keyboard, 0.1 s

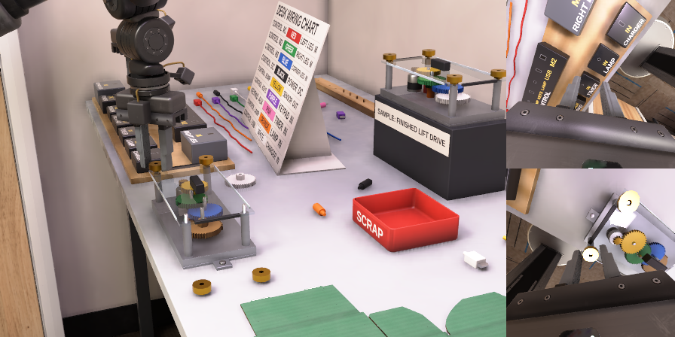R -179 381 1082, 0 100 0, 90 0 -43, 32. L -240 318 1390, 0 100 0, -81 0 -59, 35. Base. Camera 1272, -1 35 94, 100 3 0

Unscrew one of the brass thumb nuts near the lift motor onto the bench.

-
